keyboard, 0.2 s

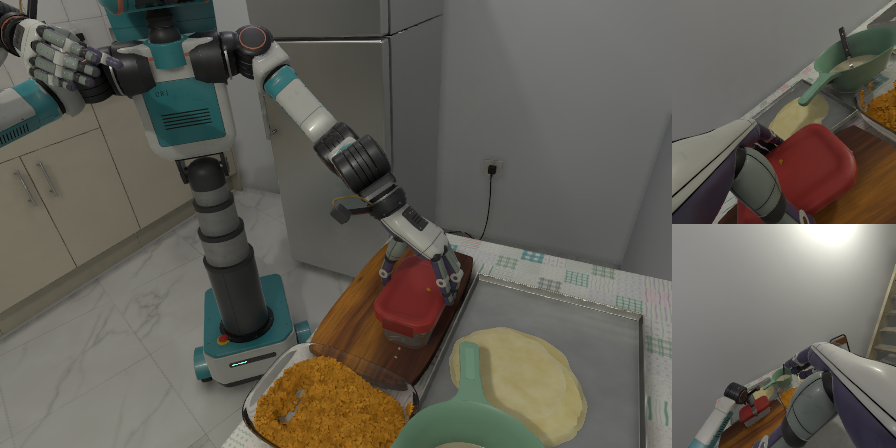R -366 93 678, 86 51 11, 22 -17 -96, 93, tips 15 -10 122, 21 103 119, 4 105 123, -13 105 119, -28 101 98. L 93 455 525, -3 100 -6, -86 1 51, 92, tips 15 8 122, 21 -100 120, 4 -99 123, -13 -99 120, -28 -94 102. Camera 538, -5 52 85, 100 9 0

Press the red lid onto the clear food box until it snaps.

L> r10 x15 thumb 0 13 4 index -1 -7 0 middle 1 -4 0 ring -1 -3 0
